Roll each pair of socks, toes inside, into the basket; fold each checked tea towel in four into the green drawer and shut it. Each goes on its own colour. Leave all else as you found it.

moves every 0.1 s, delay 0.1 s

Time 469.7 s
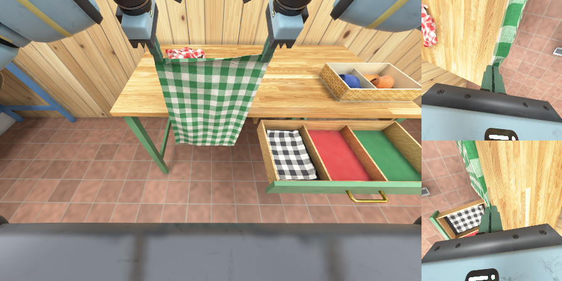C555 R541550357500594535500465594002e599519292 L465549357500594535500535406002e408526294 E500555

B515500500
B526500500
L499503504499500500500 B537500500
B546500500
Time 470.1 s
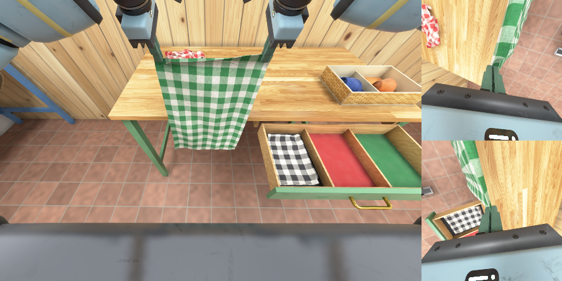C555 R541550357500594535500465594002e599519290 L465549357500594535500535406002e408526293 E500555

B553501500
B559501500
B564500500
B566500501
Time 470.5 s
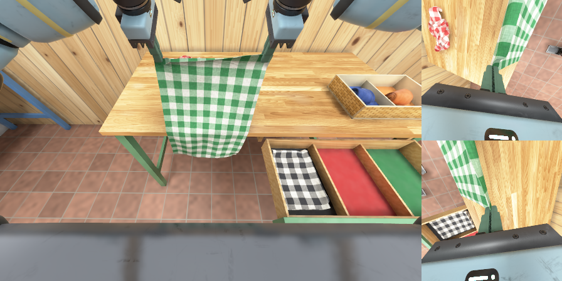C555 R541550357500594535500465594002e599519288 L465549357500594535500535406002e408526291 E500555

B566500501
B563500500
B559501500
B555501500
